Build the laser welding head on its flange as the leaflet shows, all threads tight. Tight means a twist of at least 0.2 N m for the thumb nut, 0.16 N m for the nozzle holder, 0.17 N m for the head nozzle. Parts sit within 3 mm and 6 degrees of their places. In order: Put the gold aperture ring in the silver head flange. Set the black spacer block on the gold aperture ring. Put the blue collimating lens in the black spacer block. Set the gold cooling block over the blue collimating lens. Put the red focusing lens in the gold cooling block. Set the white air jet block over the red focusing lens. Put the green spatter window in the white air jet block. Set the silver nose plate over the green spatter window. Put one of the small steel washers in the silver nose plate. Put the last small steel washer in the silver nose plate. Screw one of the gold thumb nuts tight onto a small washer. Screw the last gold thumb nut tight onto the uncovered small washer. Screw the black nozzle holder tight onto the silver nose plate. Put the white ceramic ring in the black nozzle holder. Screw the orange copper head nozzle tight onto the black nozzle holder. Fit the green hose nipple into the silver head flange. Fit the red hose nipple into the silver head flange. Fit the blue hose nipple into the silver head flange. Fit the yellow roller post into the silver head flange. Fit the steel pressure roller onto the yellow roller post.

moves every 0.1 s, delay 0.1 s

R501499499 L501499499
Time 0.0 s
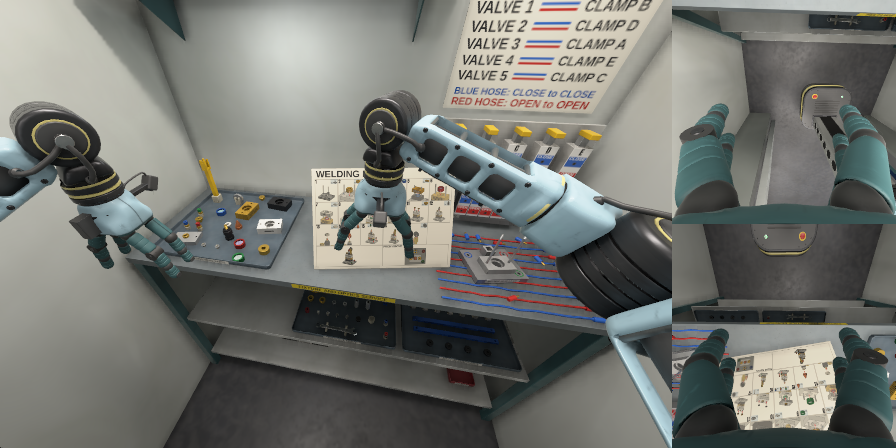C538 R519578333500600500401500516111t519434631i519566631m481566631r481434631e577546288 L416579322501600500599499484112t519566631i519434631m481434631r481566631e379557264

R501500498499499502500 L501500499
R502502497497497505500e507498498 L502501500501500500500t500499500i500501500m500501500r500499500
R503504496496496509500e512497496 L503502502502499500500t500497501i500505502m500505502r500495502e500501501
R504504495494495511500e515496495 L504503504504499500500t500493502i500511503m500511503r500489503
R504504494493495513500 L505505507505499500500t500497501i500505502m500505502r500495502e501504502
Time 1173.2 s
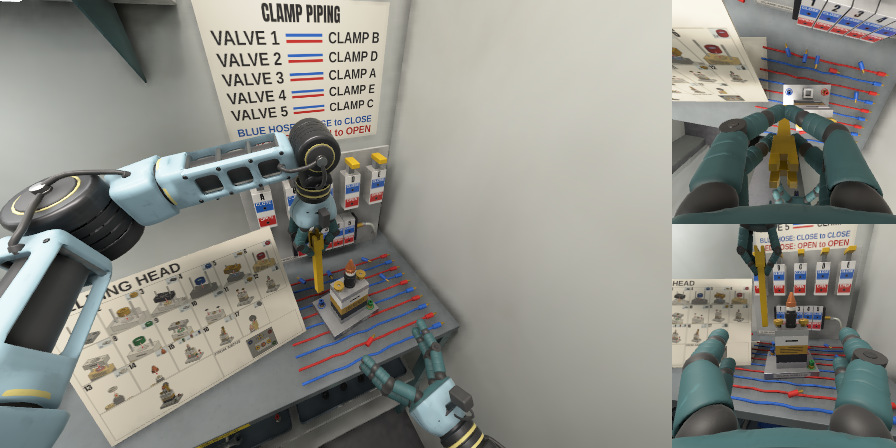C538 R529617301449493586586500551111t519434631i519566631m481566631r481434631e593605187 L488589345492599511584501554000t519506630i519495630m481487631r481513631e424545306

L505510517
L508511516
L511512515
L513513514
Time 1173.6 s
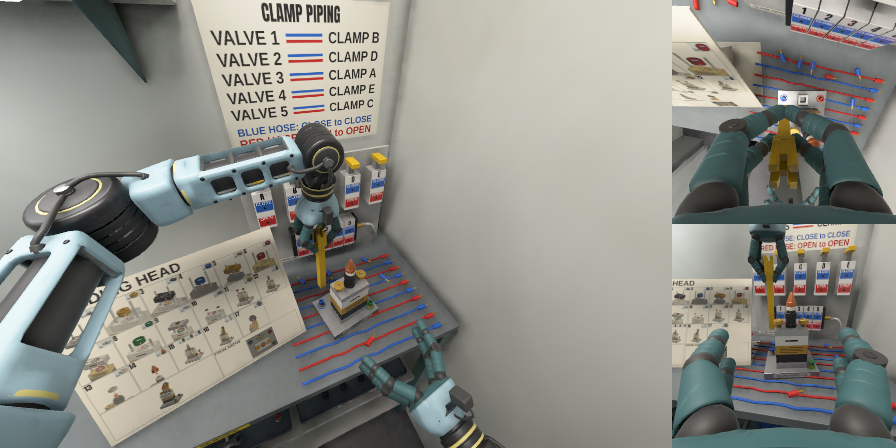C538 R529617301449493586586500551111t519434631i519566631m481566631r481434631e593605187 L491592349492599511584501555000t519506630i519495630m481487631r481513631e428546307

L514513514
L514513514
L514514512
L513515511
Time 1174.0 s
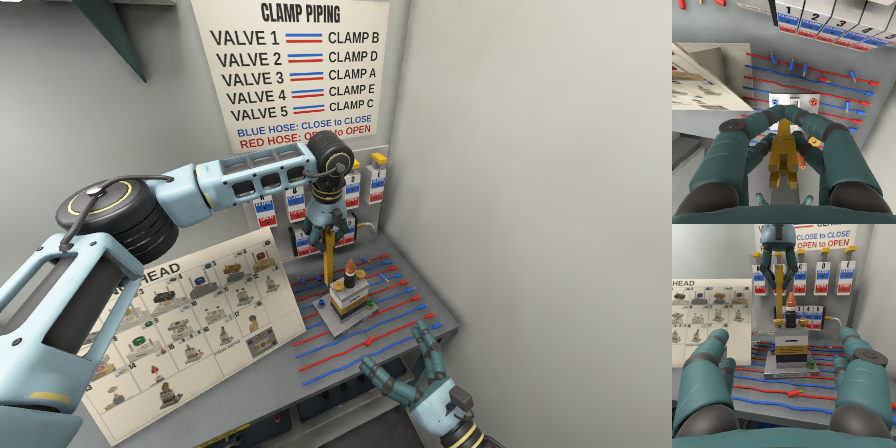C538 R529617301449493586586500551111t519434631i519566631m481566631r481434631e593605187 L495597354492599511584501555000t519506630i519495630m481487631r481513631e434548309

L512515508
L510514505
L508513503
L506512501
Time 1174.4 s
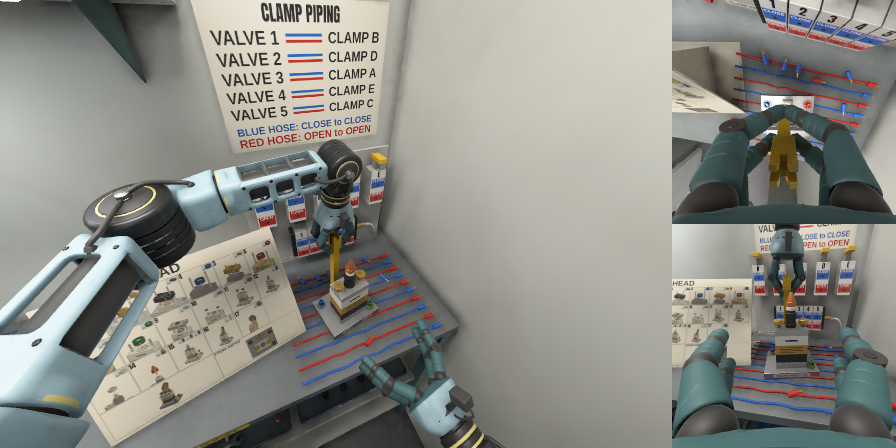C538 R529617301449493586586500551111t519434631i519566631m481566631r481434631e593605187 L499602356492599511584500555000t519506630i519495630m481487631r481513631e438550309

L504509500
L503506499
L501503499
hold
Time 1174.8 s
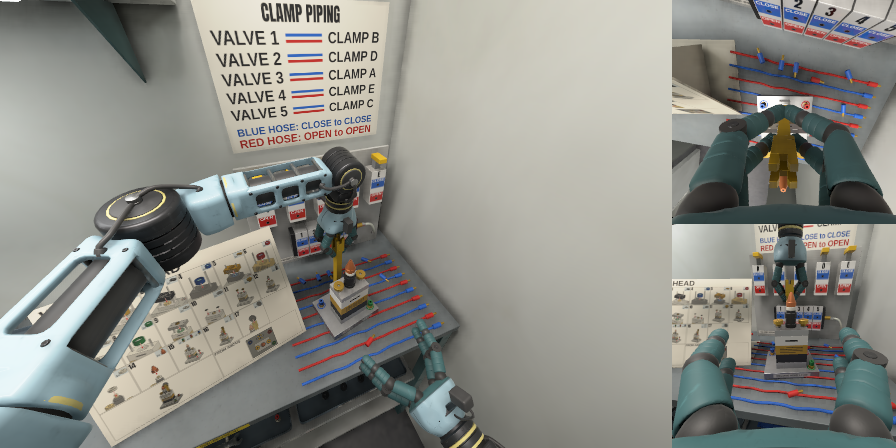C538 R529617301449493586586500551111t519434631i519566631m481566631r481434631e593605187 L500604357492599511584500555000t519506630i519495630m481487631r481513631e440552310

L500500499
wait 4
L499500498
L499502498
L499503498
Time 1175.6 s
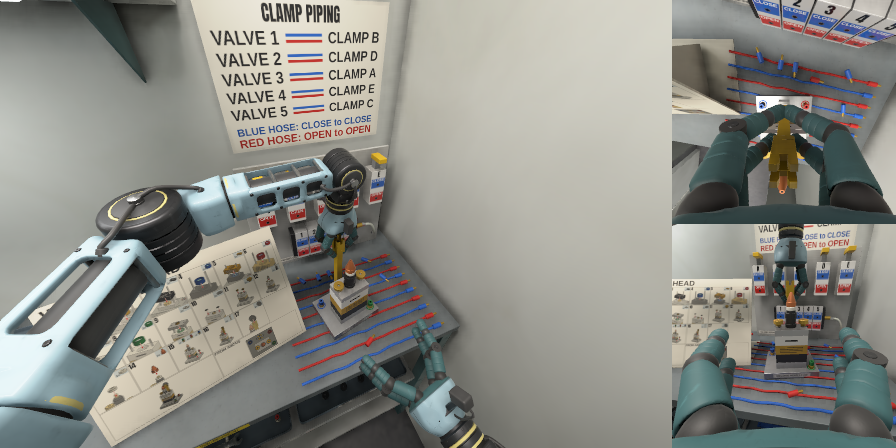C538 R529617301449493586586500551111t519434631i519566631m481566631r481434631e593605187 L500605357492599512584500555000t519506630i519495630m481487631r481513631e440552310

L499505498
L500505498
L500505497
L500505497501499500500
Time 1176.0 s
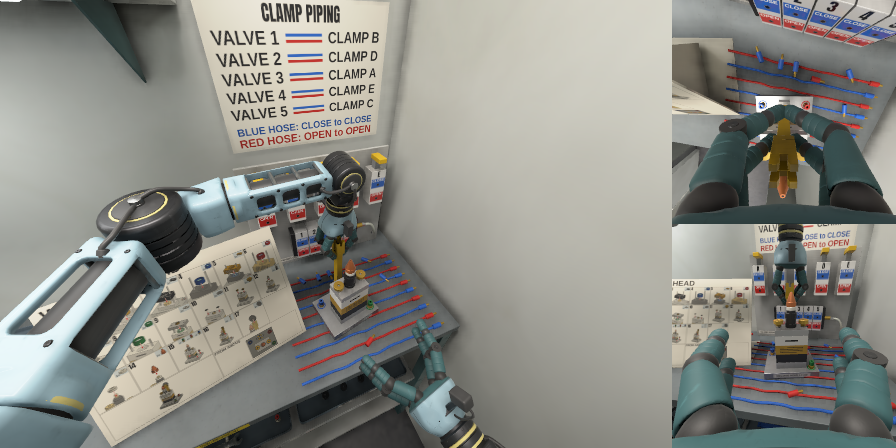C538 R529617301449493586586500551111t519434631i519566631m481566631r481434631e593605187 L500607357492599511584500555000t519506630i519495630m481487631r481513631e439553310

hold
L499502498
hold
hold
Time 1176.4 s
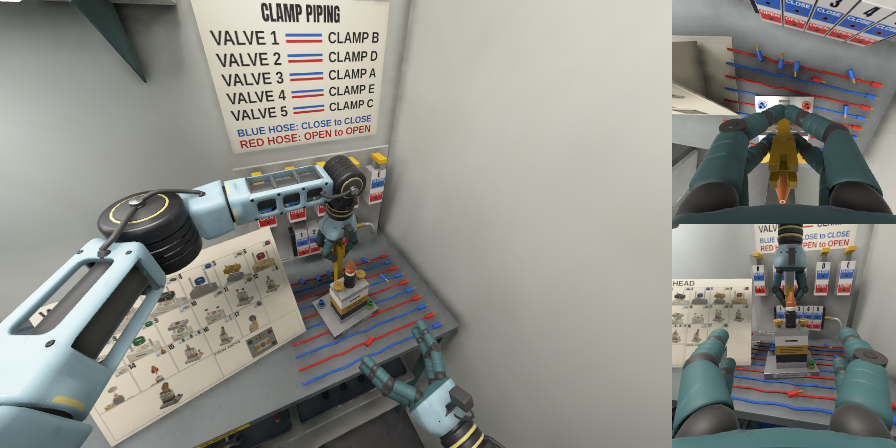C538 R529617301449493586586500551111t519434631i519566631m481566631r481434631e593605187 L500608356492599512583500555000t519506630i519495630m481487631r481513631e439553310

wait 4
L500500498
hold
hold
L500500499
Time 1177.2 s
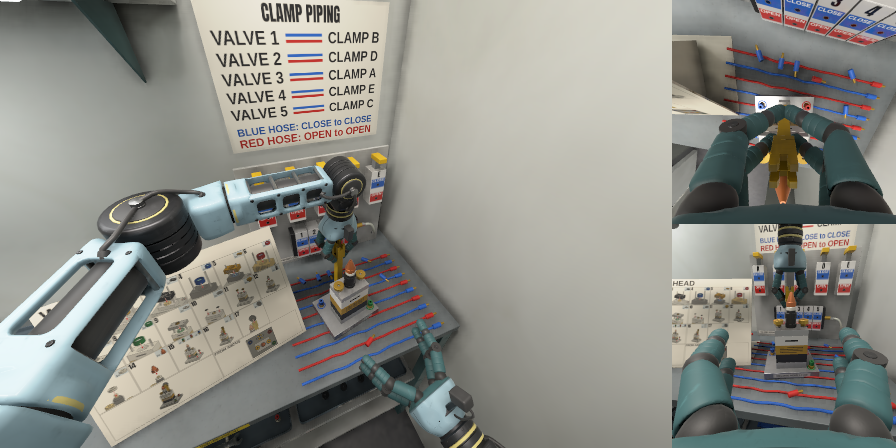C538 R529617301449493586586500551111t519434631i519566631m481566631r481434631e593605187 L500608356492599512583500555000t519506630i519495630m481487631r481513631e439553310

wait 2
L499500499
L499500498
L499501498
L499501498
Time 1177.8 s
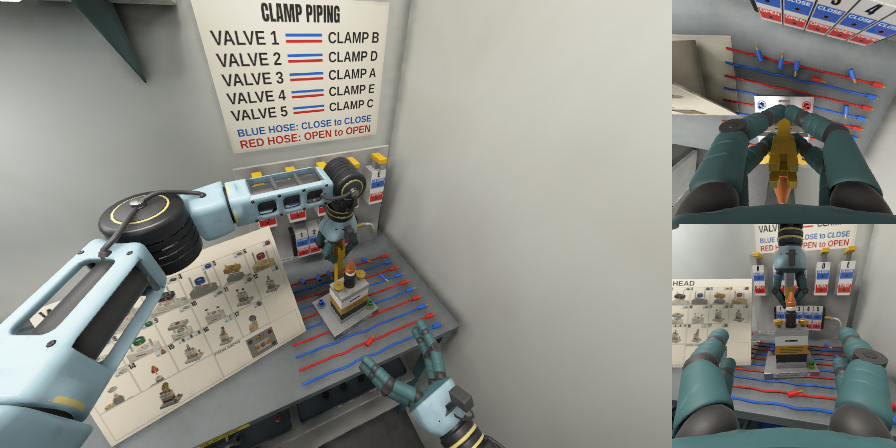C538 R529617301449493586586500551111t519434631i519566631m481566631r481434631e593605187 L500609356492599512583500555000t519506630i519495630m481487631r481513631e439553310

L499502498
L499502499
L499503499
L499503499
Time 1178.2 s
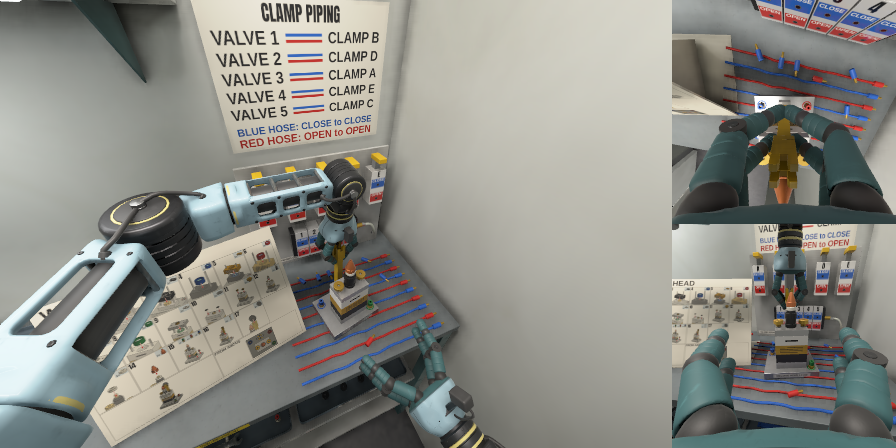C538 R529617301449493586586500551111t519434631i519566631m481566631r481434631e593605187 L500610356492599512583500555000t519506630i519495630m481487631r481513631e439554310

L500503499
L499504499
L499504499
L499504499
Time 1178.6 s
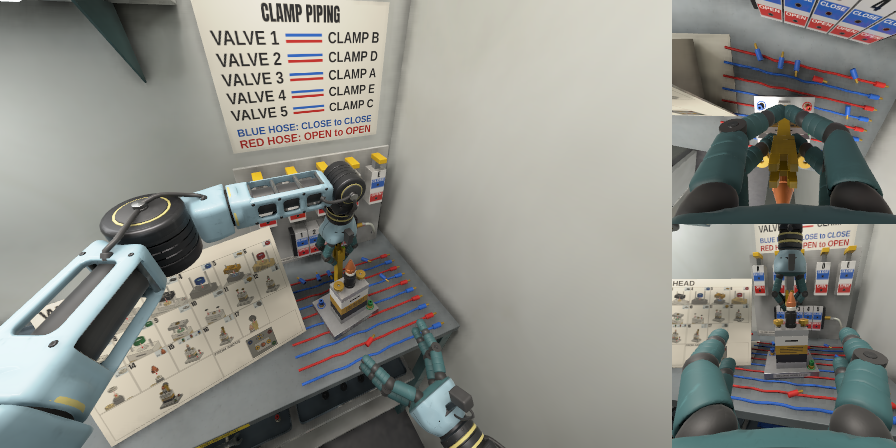C538 R529617301449493586586500551111t519434631i519566631m481566631r481434631e593605187 L500611356492599512583500555000t519506630i519495630m481487631r481513631e439555310

L500504499
L500504500
L499504499
L499503499
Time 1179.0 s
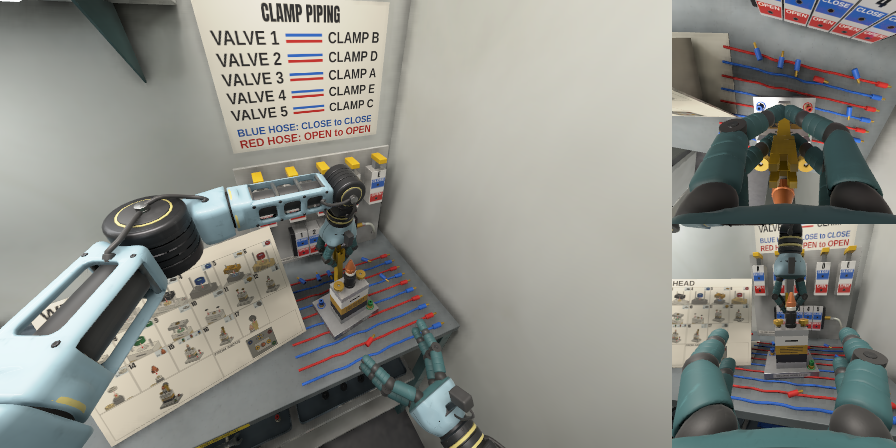C538 R529617301449493586586500551111t519434631i519566631m481566631r481434631e593605187 L500613356492599512583500555000t519506630i519495630m481487631r481513631e439555310

L499503499
L499503499
L499503499
L500503498
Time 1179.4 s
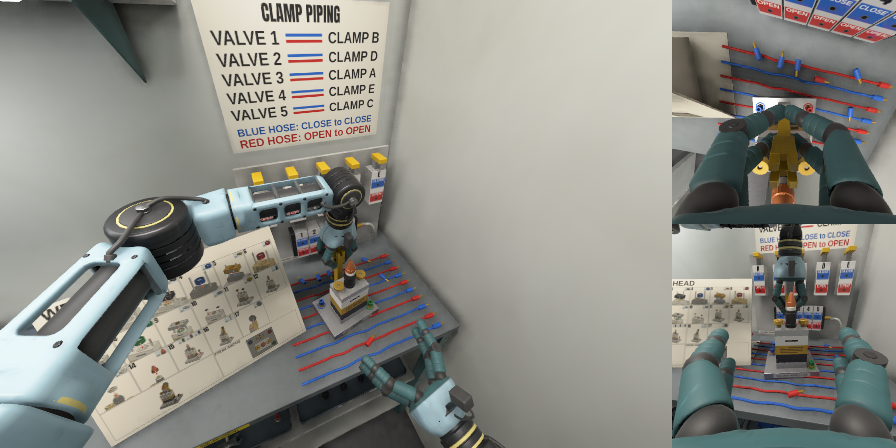C538 R529617301449493586586500551111t519434631i519566631m481566631r481434631e593605187 L500614356492599512583500555000t519506630i519495630m481487631r481513631e439556310

L500502499
L500502499
L499501499
L499502499
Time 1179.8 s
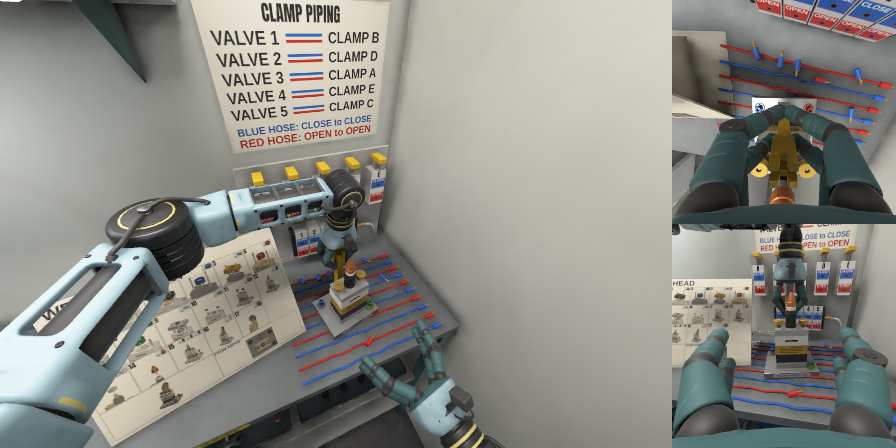C538 R529617301449493586586500551111t519434631i519566631m481566631r481434631e593605187 L500615356492599512583500555000t519506630i519495630m481487631r481513630e439556310

L499502498
L499503499
hold
L499500499
hold
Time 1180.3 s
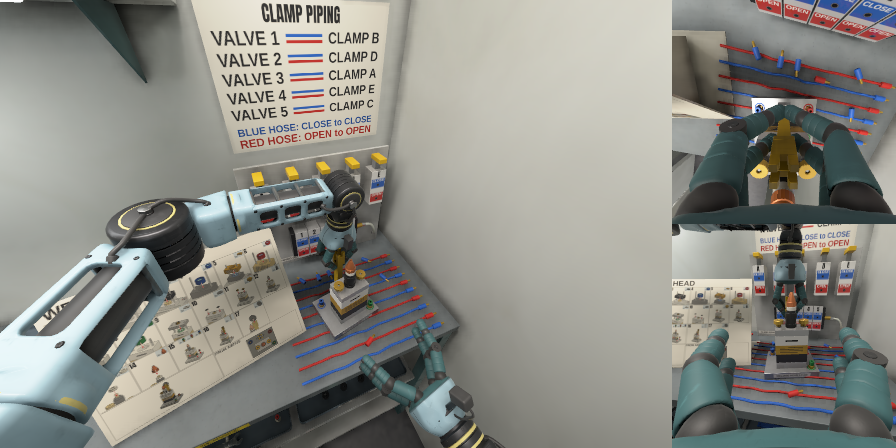C538 R529617301449493586586500551111t519434631i519566631m481566631r481434631e593605187 L500615356492599512583500555000t519506630i519495630m481487631r481513630e439556310

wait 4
L499499499
L499498499
hold
L499497499
hold
L499496498
hold
hold
hold
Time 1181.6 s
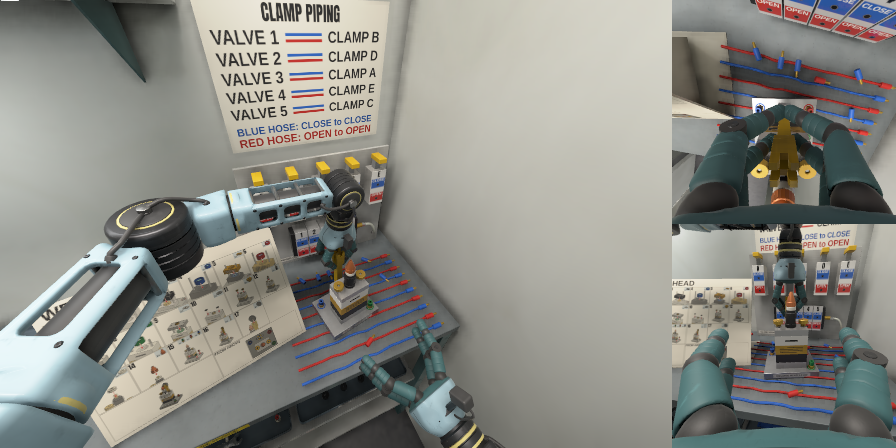C538 R529617300449493586586500551111t519434631i519566631m481566631r481434631e593605187 L500615356492599512583500555000t519506630i519495630m481487631r481514631e439556309

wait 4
L500498498
hold
L500499498
L499500498
L499501498
hold
L499502498
hold
L499503498m500518492
L500504498
hold
L499504498
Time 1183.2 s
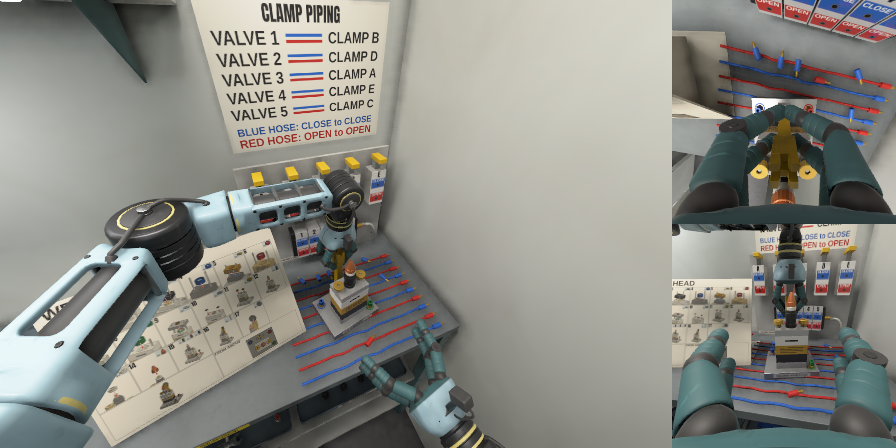C538 R529617301449493586586500551111t519434631i519566631m481566631r481434631e593605187 L500615356493599512583499556000t519506630i519495630m481487630r481513630e439556310

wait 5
L499502498t500493496i500514492m500515493r500484493
L499500498t500503499i500500497m500504497r500495497
Lt500515501i500485500m500492500r500507500
L500499498t500518502i500479502m500488501r500511501
L500496498i500481502m500487501r500512501
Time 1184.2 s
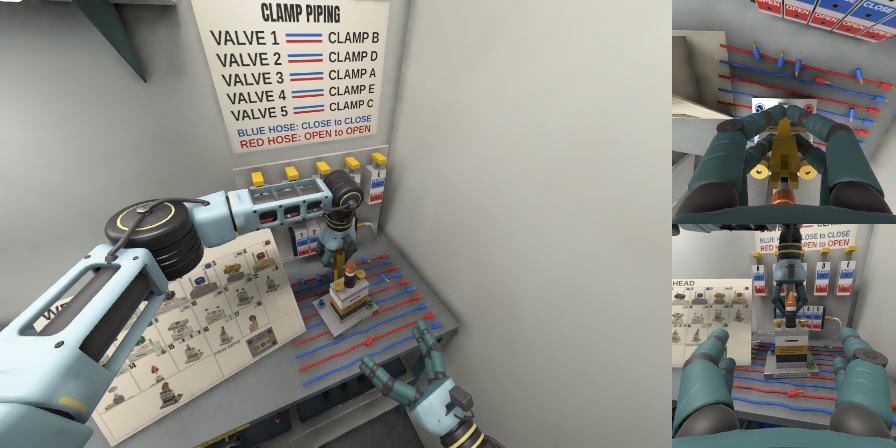C538 R529617301449493586586500551111t519434631i519566631m481566631r481434631e593605187 L500615356493599512583500555009t519515630i519490629m481484630r481517630e439556310

L499490499t500505501i500491501m500494501r500506501
L499484499t500503500i500495500m500496500r500504500
L499477500i500497500
L500469499
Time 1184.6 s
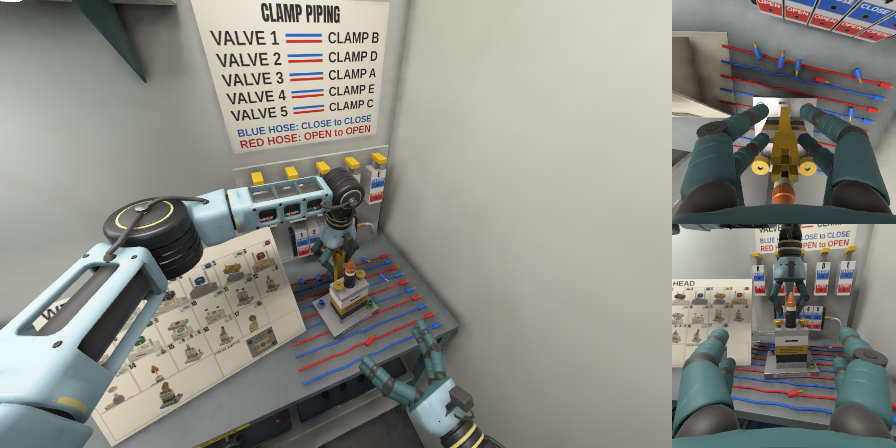C538 R529617301449493586586500551111t519434631i519566631m481566631r481434631e593605187 L500612356492599512583500555033t519525631i519476631m481475631r481525631e439555310

L500463498t500501500m500499500r500501500
L500460496t500501500
L498461492500501500500t500503500i500497500m500497500r500503500
L493467484500502500500
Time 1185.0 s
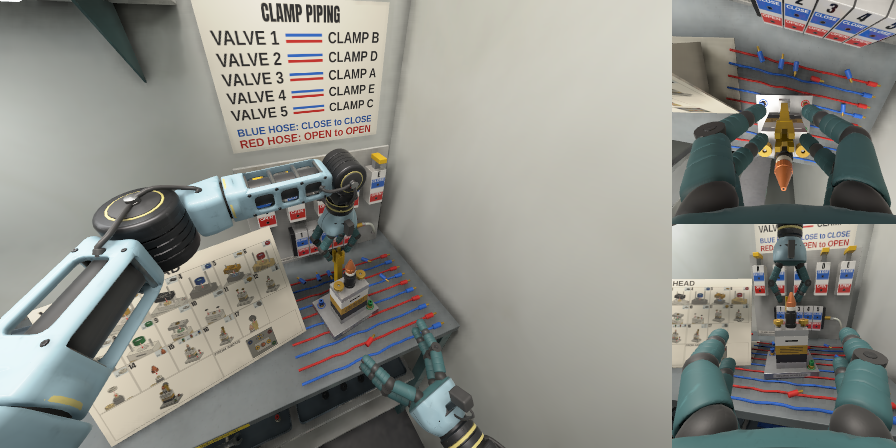C538 R529617301449493586586500551111t519434631i519566631m481566631r481434631e593605187 L500600355493599513583499555037t519527631i519473631m481473631r481527631e439550309

L486474475500504500500t500504500i500495500m500495500r500505500
L481480468501505501500r500503500
L479484463501505501500t500504500i500496500m500496500r500504500
L480487460501505501500
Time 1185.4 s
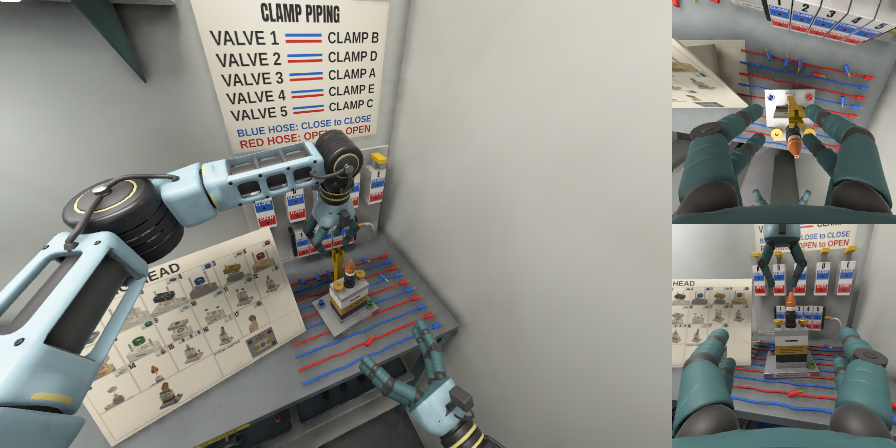C538 R529617301449493586586500551111t519434631i519566631m481566631r481434631e593605187 L496593348493599514585499552045t519530631i519469631m481470631r481530631e430547308

L482490459500505501500t500504500i500497500m500496500r500504500
L486493457500505501500
L489496456500504501500t500503500i500497500m500497500r500503500
L491499456500504501500
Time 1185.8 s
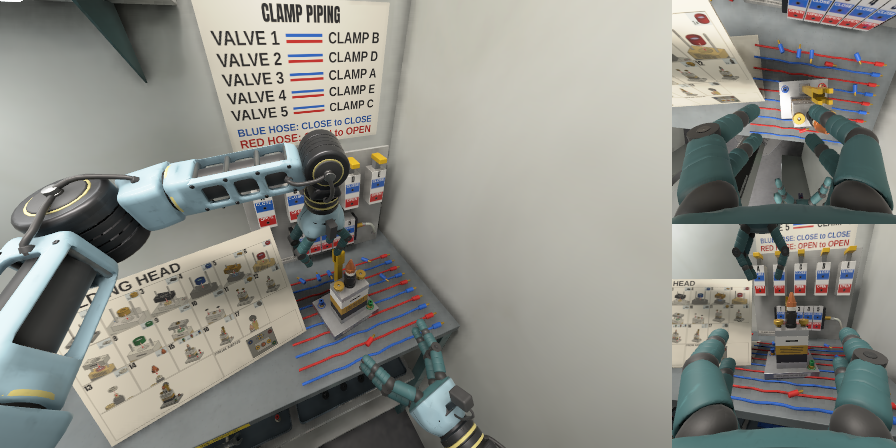C538 R529617301449493586586500551111t519434631i519566631m481566631r481434631e593605188 L491590336493598516588499547051t519534631i519467631m481466631r481534631e422546306

L492500457500504501500t500502500i500497500m500498500r500503500
L493500461r500502500
L495500466499503501500i500498500m500498500
L496500473t500501500
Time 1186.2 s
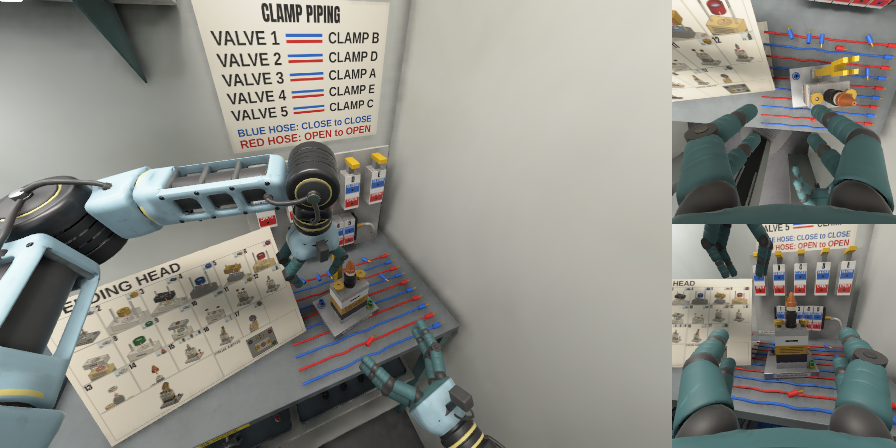C538 R529617301449493586586500551111t519434631i519566631m481566631r481434631e593605188 L489590322493598517590499543056t519536631i519464631m481464631r481536631e418545304

L497501480
hold
L498500493
L499500496500500500500
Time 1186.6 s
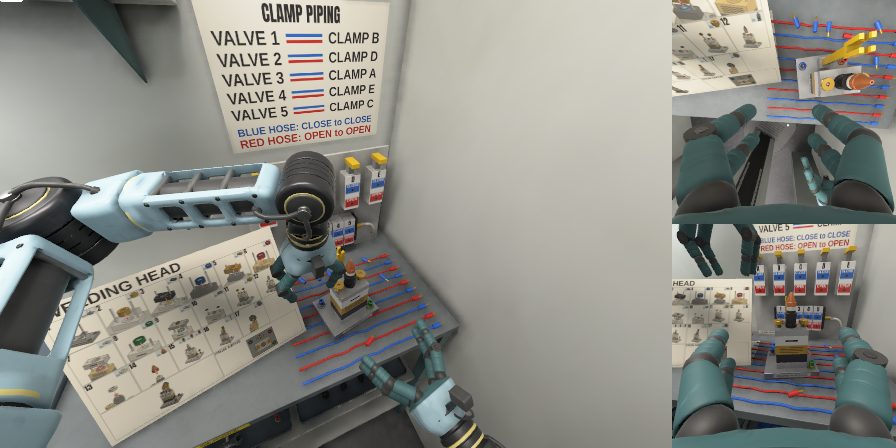C538 R529617301449493586586500551111t519434631i519566631m481566631r481434631e593605188 L488590318493598516591500542057t519537631i519463631m481463631r481536631e417545304

hold
hold
hold
hold
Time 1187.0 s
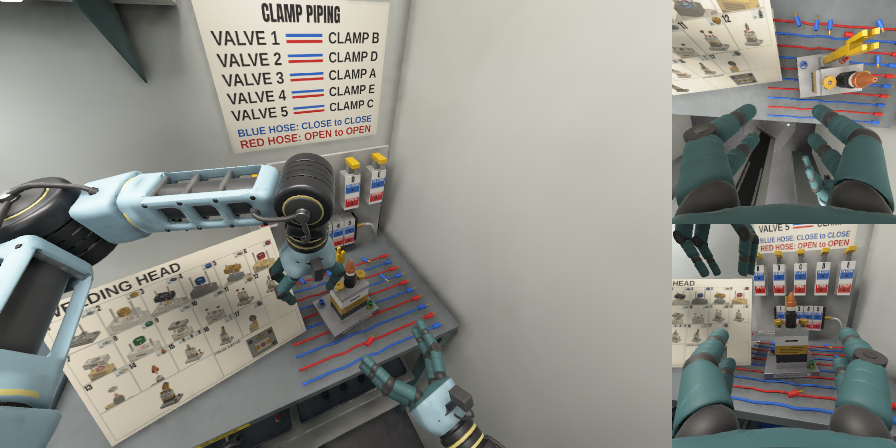C538 R529617301449493586586500551111t519434631i519566631m481566631r481434631e593605188 L488590317493598517591500542057t519537631i519463631m481463631r481536631e417545304

B497505500
B493515500
B487526500
B482535500
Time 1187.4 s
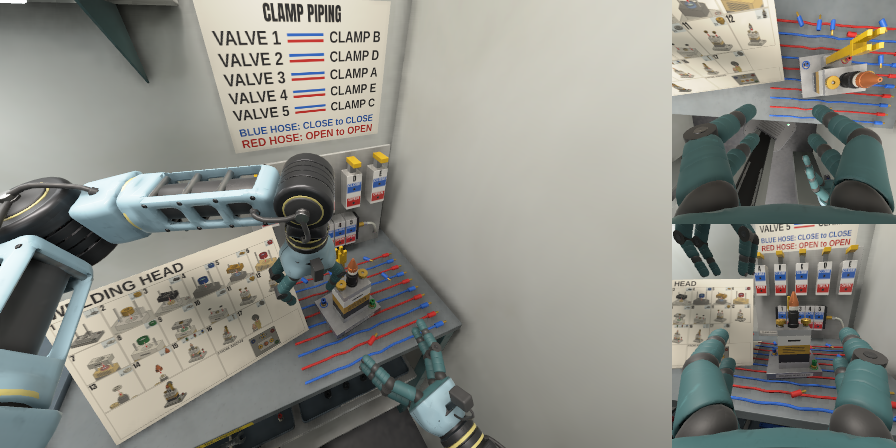C538 R528617301449493586586501551111t519434631i519566631m481566631r481434631e591605187 L487590317492598516591500542057t519537631i519463631m481463631r481536631e414545303

B477544500
B474551500
B471556500
B470559499
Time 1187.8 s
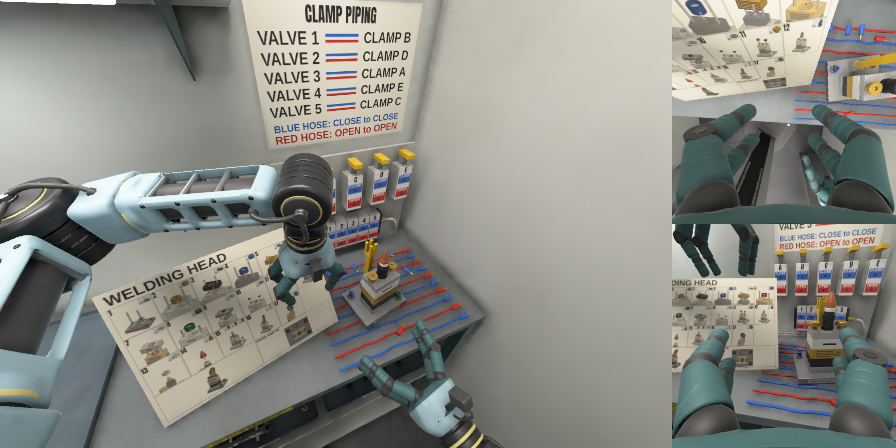C538 R529617301449493586586500551111t519434631i519566631m481566631r481434631e593605187 L488590317493598517591500542057t519537631i519463631m481463631r481536631e416545304

B470560499
B470559500
B471556500
B473552500
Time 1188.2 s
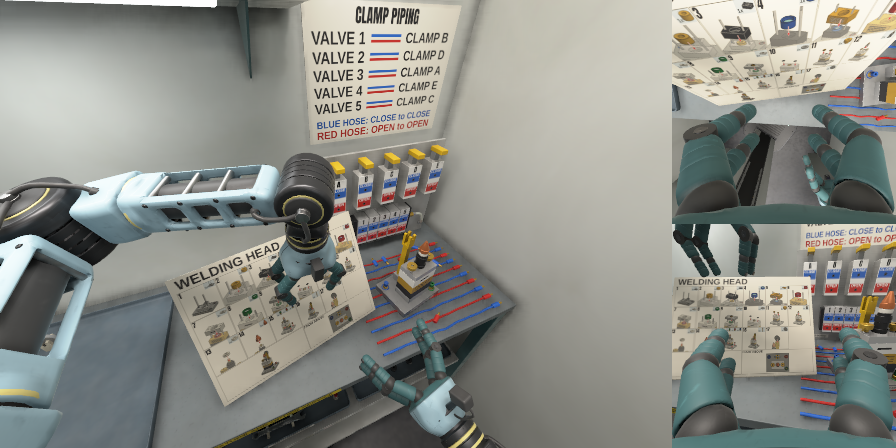C538 R529617301449493586586500551111t519434631i519566631m481566631r481434631e597605189 L488590317493598517591499542057t519537631i519463631m481463631r481536631e420546305

B477545500
B481537500
B486527500
B492517500
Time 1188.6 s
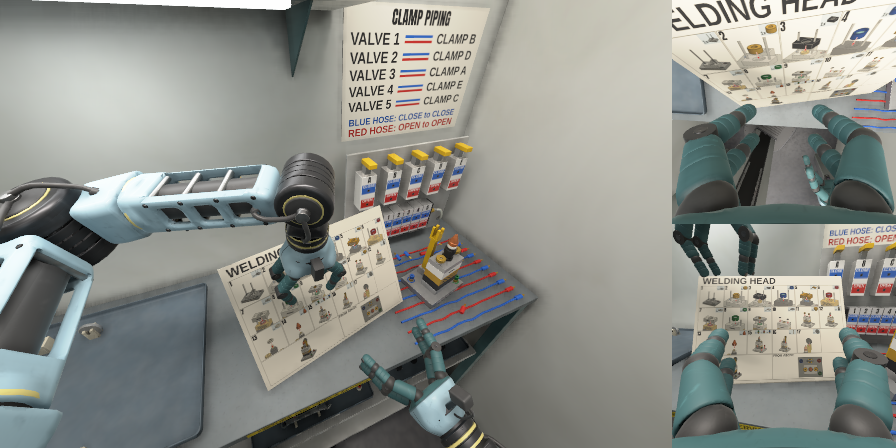C538 R530617301449493586586500551111t519434631i519566631m481566631r481434631e596605188 L489590317493598517591499542057t519537631i519463631m481463631r481536631e419546305

B497507500
hold
hold
L500499499
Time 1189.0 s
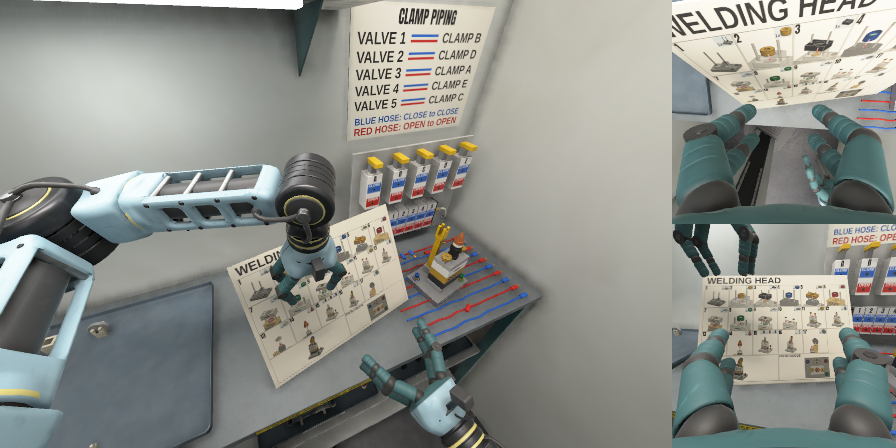C538 R529617301449493586586500551111t519434631i519566631m481566631r481434631e593605187 L488590317493598516591500542057t519537631i519463631m481463631r481536631e416545304

hold
hold
hold
hold
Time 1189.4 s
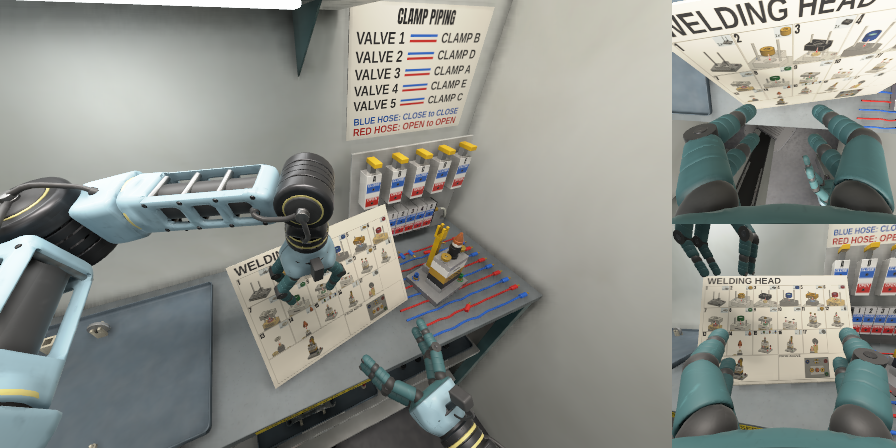C538 R529617301449493586586500551111t519434631i519566631m481566631r481434631e594605188 L488590317493598517591500542057t519537631i519463631m481463631r481536631e417545304

hold
hold
hold
L494499497
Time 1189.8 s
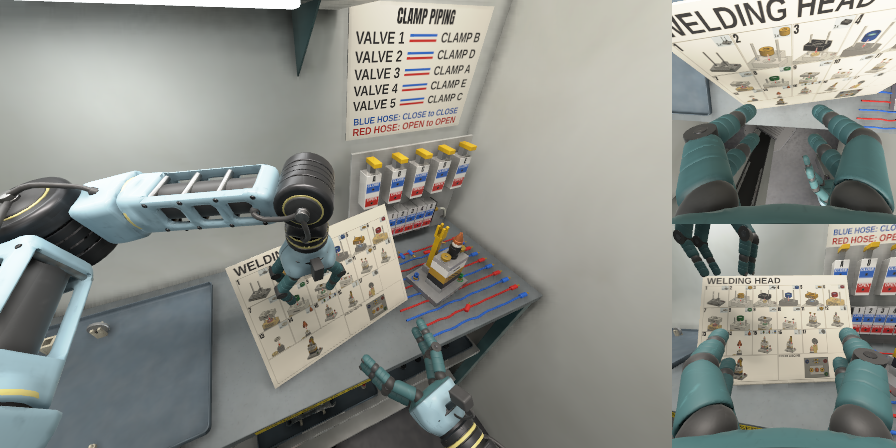C538 R529617301449493586586500551111t519434631i519566631m481566631r481434631e593605188 L488590317493598516591500542057t519537631i519463631m481463631r481536631e417545304

L488499495
L479500493
L471500492
L462500489500501500500
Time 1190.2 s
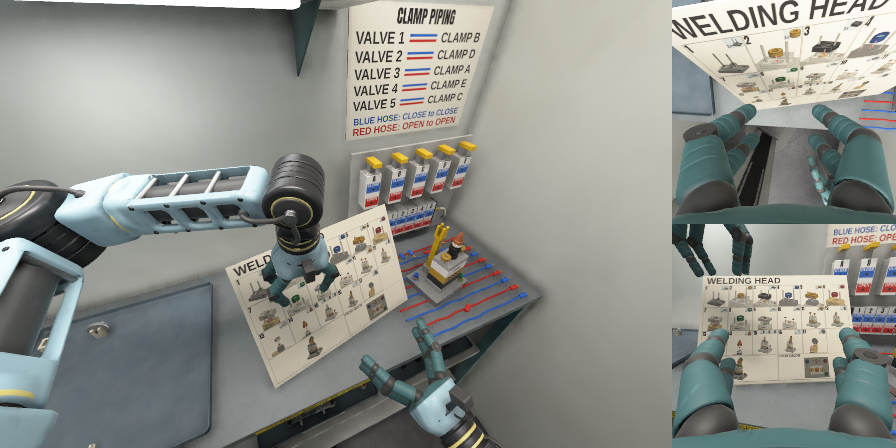C538 R529617301449493586586500551111t519434631i519566631m481566631r481434631e593605188 L482590315493598517591499542057t519537631i519463631m481463631r481536631e411546301

L455500486
L450499484
L448499484500501501500
L446498483
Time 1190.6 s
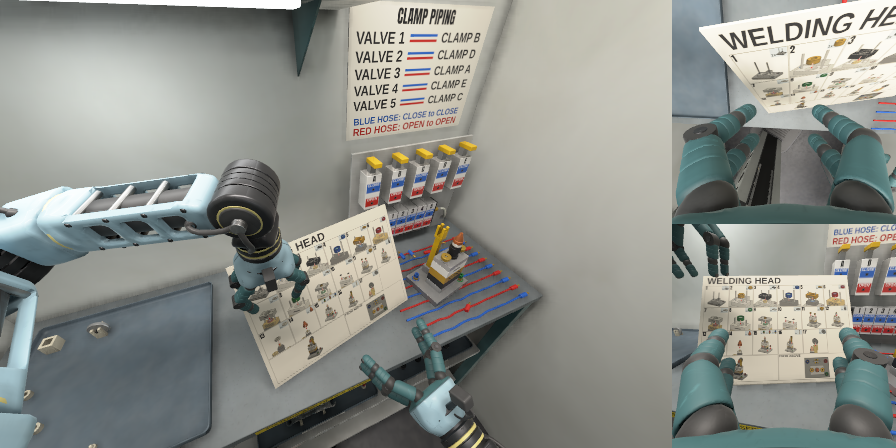C538 R529617301449493586586500551111t519434631i519566631m481566631r481434631e594605188 L467590311494598517591499541057t519537631i519463631m481463631r481536631e398548292

L445498483499502501500
L444498483
L443499485
L443501487499501501500
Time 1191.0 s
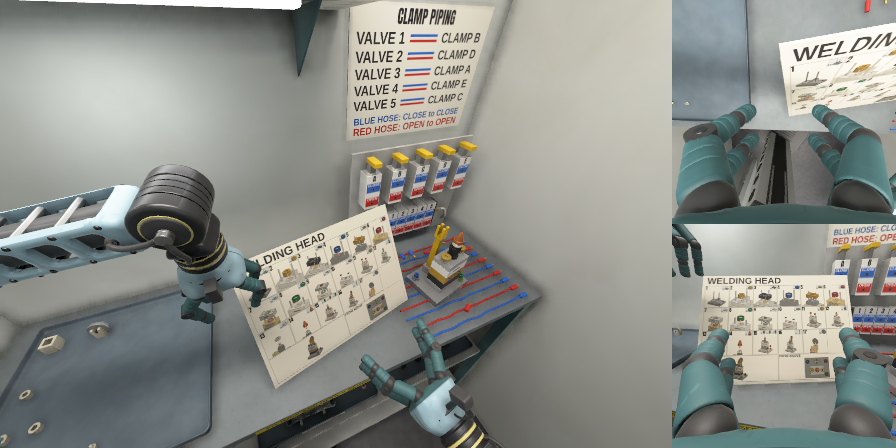C538 R529617301449493586586500551111t519434631i519566631m481566631r481434631e594605188 L451589307494598517592499540057t519537631i519463631m481463631r481536631e384551275

L455502491
L472501494
hold
L496500499
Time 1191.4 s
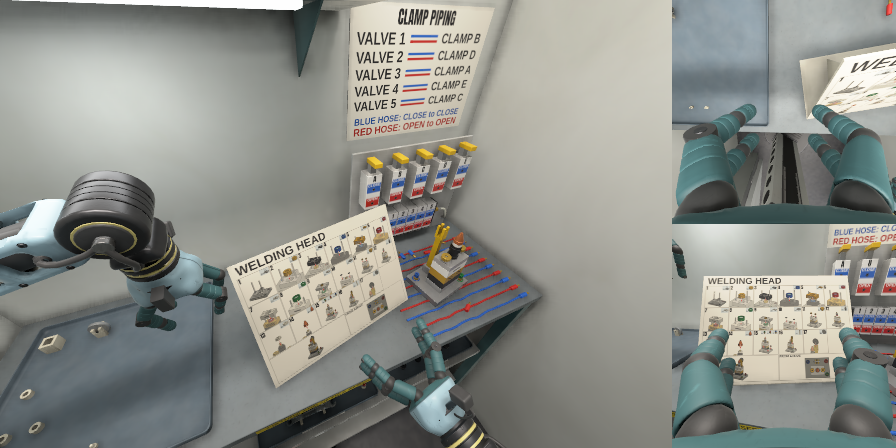C538 R529617301449493586586500551111t519434631i519566631m481566631r481434631e594605188 L440590305494598517592499539057t519537631i519463631m481463631r481536631e378553263

hold
hold
hold
L495500500
L489500502
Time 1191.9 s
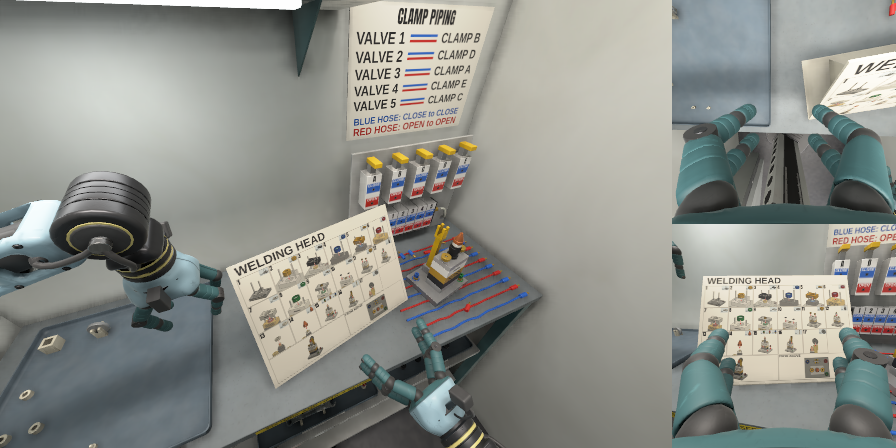C538 R529617301449493586586500551111t519434631i519566631m481566631r481434631e594605188 L440590305493598516592500539057t519537631i519463631m481463631r481536631e378554262

L480502504500501500500
L471503505
L462506507501502500500
L455509508501502500500
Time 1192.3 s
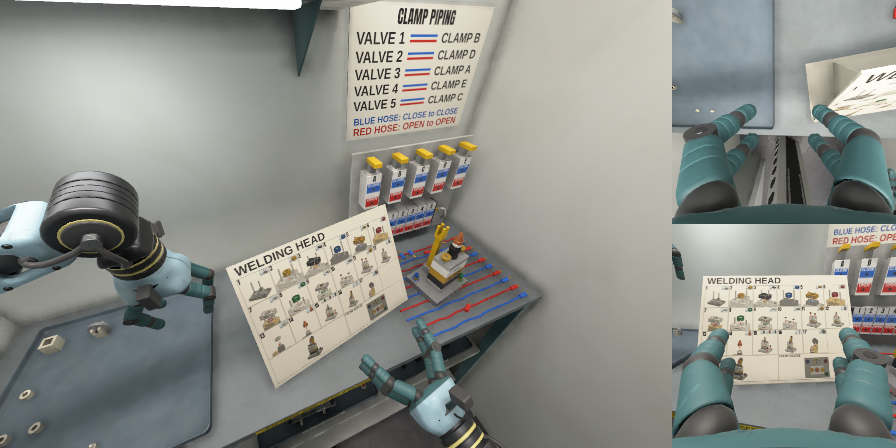C538 R529617301449493586586500551111t519434631i519566631m481566631r481434631e594605188 L433591307494598516592500538057t519537631i519463631m481463631r481536631e376555254

L450511508e495509458
L447513508i500499500r500501500
L446514505500501501500
L446516503
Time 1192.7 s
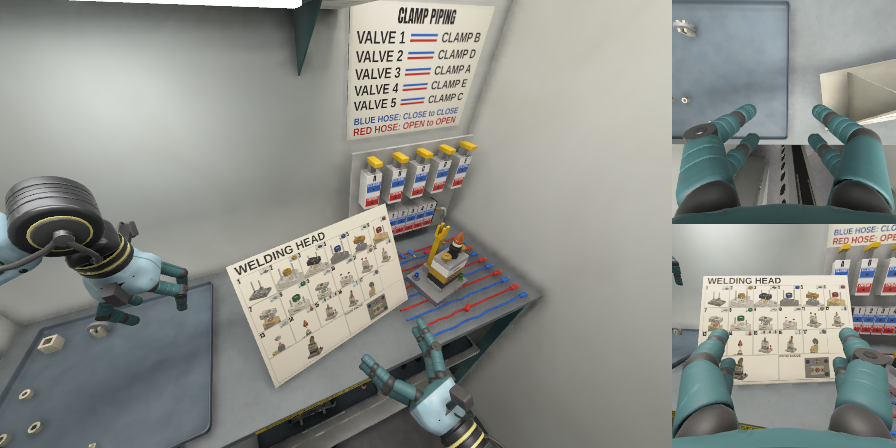C538 R529616301449493586586500551111t519434631i519566631m481566631r481434631e594605188 L416594310495598517593499536058t519537631i519463631m481463631r481537631e375556241

L446517502e502505466
Re499497500 L445518502t500501500m500499500r500501500
L445519503e503505476
Re499495501 L444519503
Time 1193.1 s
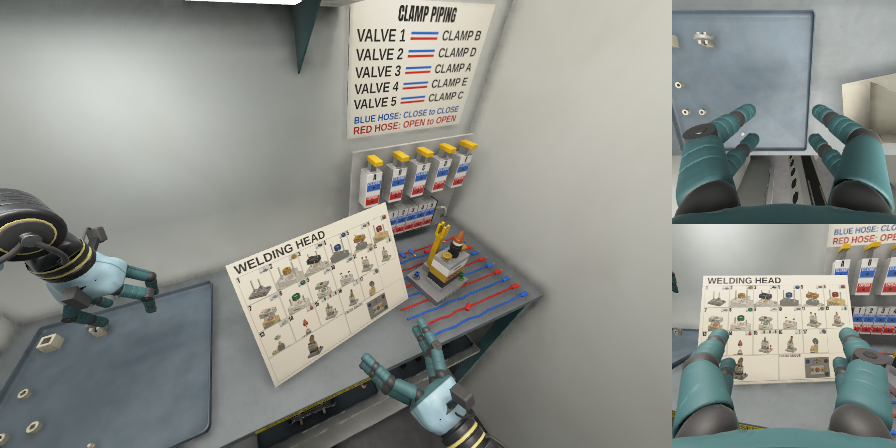C538 R529616301449493586586500551111t519434631i519566631m481566631r481434631e594605188 L399600311495598516593499536059t519538631i519463631m481463631r481537631e376556232

L444520503e503506485
Re500496501 L444519504i500499500
L445522505e501505496
L447524507
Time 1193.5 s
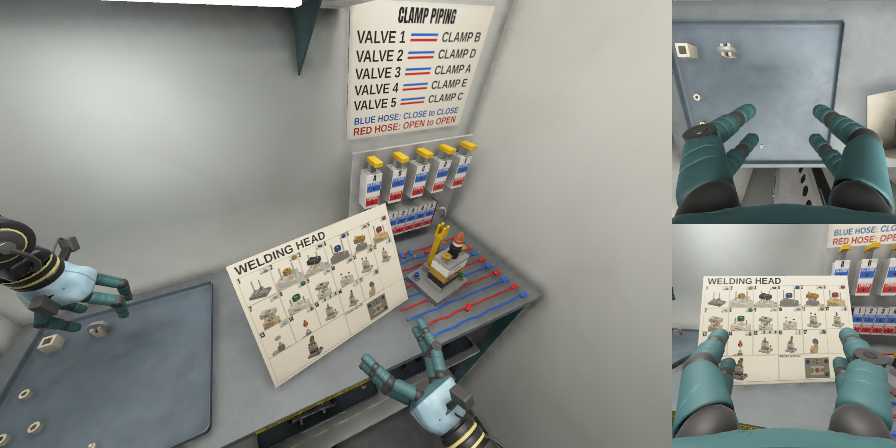C538 R529616301449493586586500551111t519434631i519566631m481566631r481434631e594605188 L381607312495598516593499536059t519538631i519462631m481463631r481538631e376558228

L450528511
L454530515
L457533519501500501500
L459534522
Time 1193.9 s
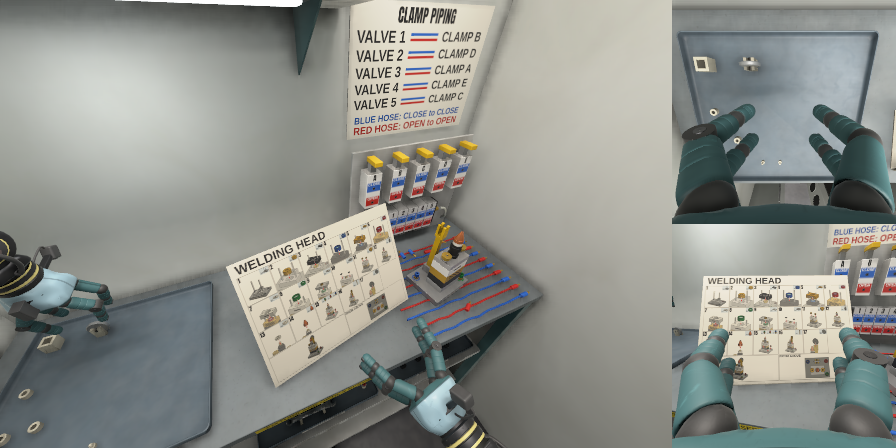C538 R529616301449493586586500551111t519434631i519566631m481566631r481434631e594605188 L366616316495599516593499536059t519538631i519462631m481463631r481538631e376557232

L461534523
L463532522
L467528520
L471524517
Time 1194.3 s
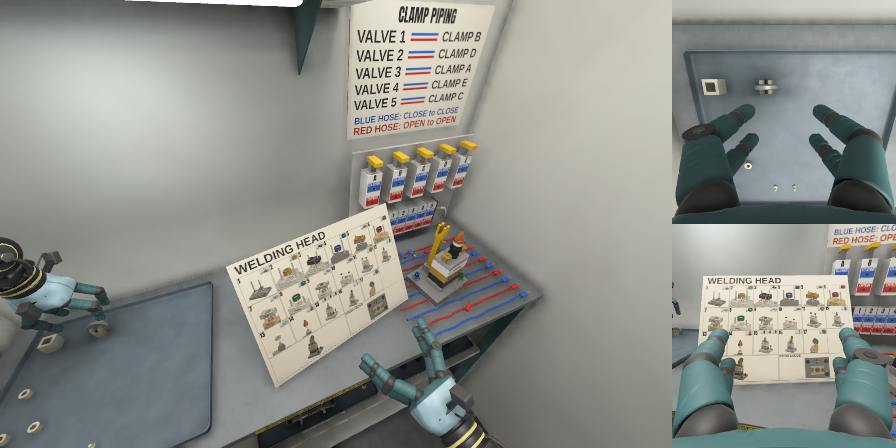C538 R529616301449493586586500551111t519434631i519566631m481566631r481434631e594605188 L355625322495599516593499536059t519538631i519462631m481463631r481538631e375558242

L478519513
L483514510
hold
hold
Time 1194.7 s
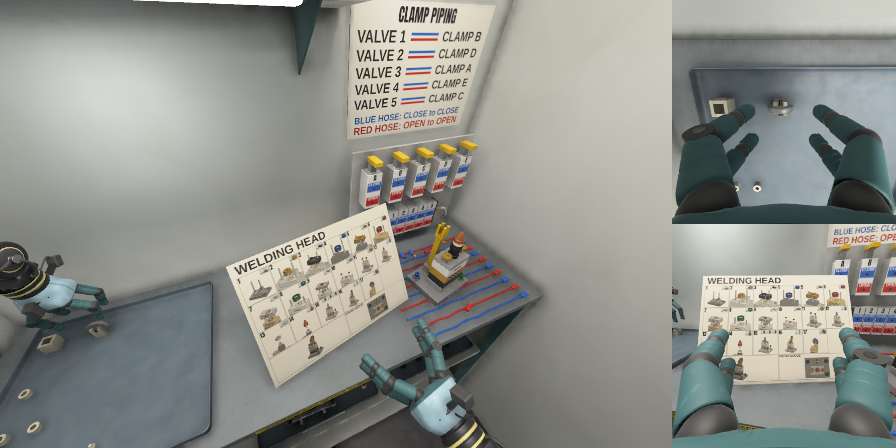C538 R529616301449493586586500551111t519434631i519566631m481566631r481434631e594605188 L347632327494598517593499536059t519538631i519462631m481463631r481538631e376558248

L499500501
hold
hold
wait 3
L503500500
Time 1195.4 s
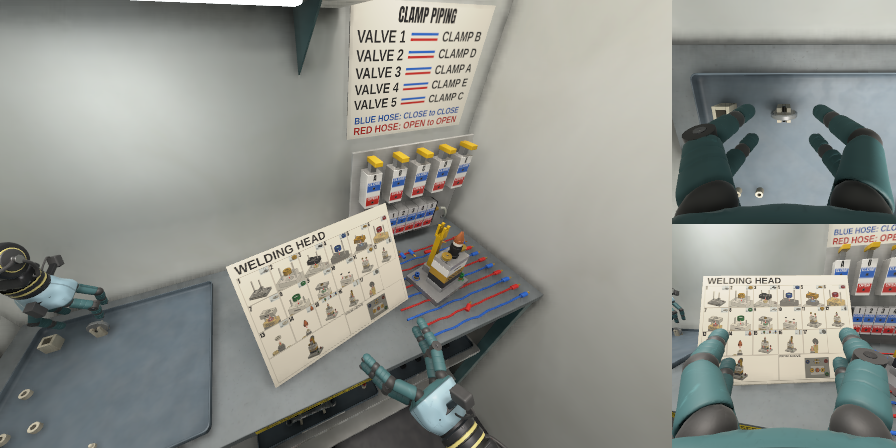C538 R529616301449493586586500551111t519434631i519566631m481566631r481434631e594605188 L347632327494598517593500536059t519538631i519462631m481463631r481538631e376558249

hold
hold
hold
hold
L500501499
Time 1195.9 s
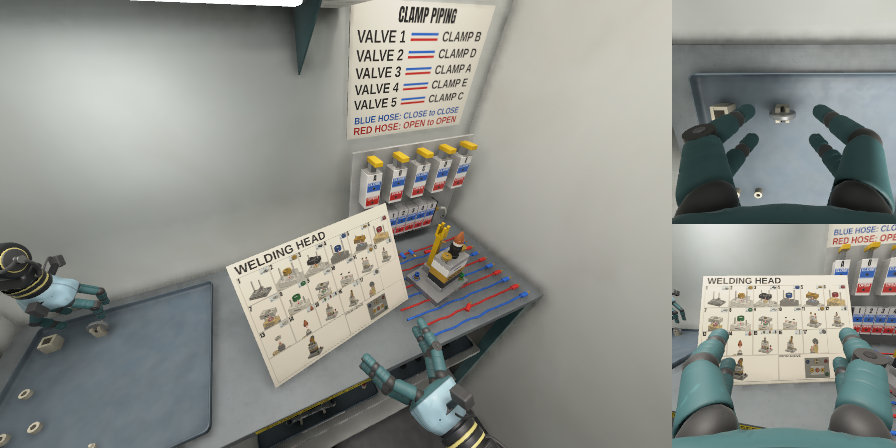C538 R529616301449493586586500551111t519434631i519566631m481566631r481434631e594605188 L347632327494598517593500536059t519538631i519462631m481463631r481538631e376558249

L500502499
L500504500
L500506502499500500500
L499509503
